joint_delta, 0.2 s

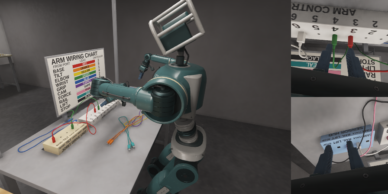R joints 63 88 -57 84 90 -76 -4, 446 -581 193, 34 0 -94, 0 100 0, 30. L joints 90 -8 -110 81 42 -77 96, 539 -109 109, 75 2 -66, 8 99 11, 30. Torso joints 401. Base. Camera -63 753 598, 30 -87 -39, -94 -33 3

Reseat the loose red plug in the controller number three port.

R502499502500498496501500 L556548480567553497368494 T498 B500500500
